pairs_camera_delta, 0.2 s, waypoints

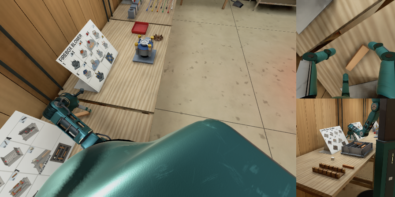R -426 56 767, -7 30 95, 28 92 -27, 107, tips 0 -39 152, 63 37 152, -64 37 153. Base. Camera 735, 0 -52 -86

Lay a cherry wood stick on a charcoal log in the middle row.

position x=+0 y=+7 z=+8 rotation rx=-0.1 ry=-0.6 rz=-0.7 grip=-1 thumb thumb_x=+0 thumb_y=-1 thumb_z=+0 index index_x=+0 index_y=+0 index_z=+0 middle middle_x=+1 middle_y=+0 middle_z=-1 | base forward=+0 left=+0 turn_left=+0.0
